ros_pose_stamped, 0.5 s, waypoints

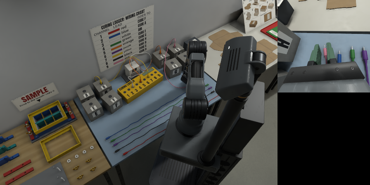R 78 -499 43, -35 -79 -50, -91 41 0, 19. Base. Camera 79 667 1242, 24 -57 -78, -94 -34 -4
pose: {position: {x: 0.0781, y: -0.4991, z: 0.0434}, orientation: {x: 0.472, y: -0.726, z: 0.272, w: 0.420}}
gripper: {position: 0.0192}
base: {forward: 0.0000, left: 0.0000, turn_left: 0.000}

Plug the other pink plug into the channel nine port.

pose: {position: {x: 0.0795, y: -0.4973, z: 0.0234}, orientation: {x: 0.472, y: -0.726, z: 0.272, w: 0.420}}
base: {forward: 0.0003, left: 0.0000, turn_left: 0.000}
